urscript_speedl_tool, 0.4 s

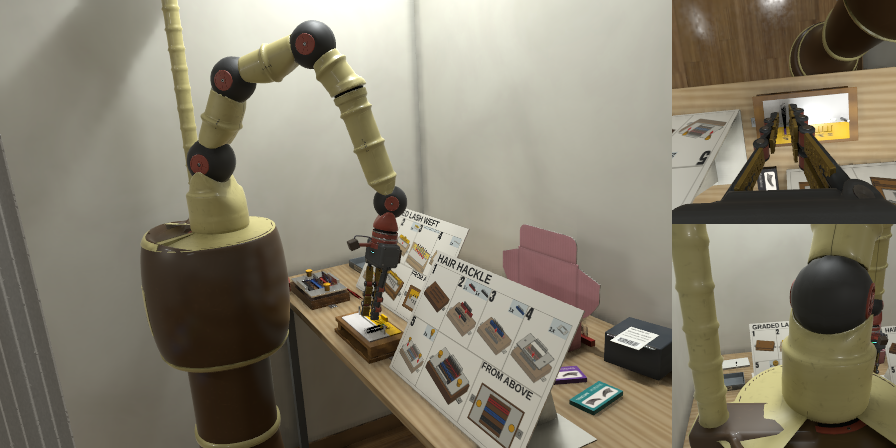R 45 557 1256, -23 97 -10, -36 1 93, 16. Base. Camera 662, -2 25 97, 100 9 0

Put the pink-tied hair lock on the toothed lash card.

speedl(in_tool([-0.086, 0.129, -0.174, 0.03, -0.03, -0.14]), a=5)
rq_move(218)
set_base([0.000, 0.000, 0.000])
